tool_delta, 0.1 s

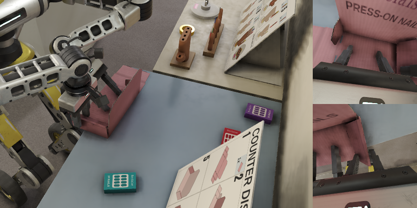R -190 713 608, -6 100 3, -40 1 -92, 33. L -118 736 705, 65 70 -28, -40 0 -92, 66. Base. Camera 753, 2 73 68, 100 -3 0

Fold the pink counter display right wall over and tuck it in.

R500500504500500500496 L494500506500498500501
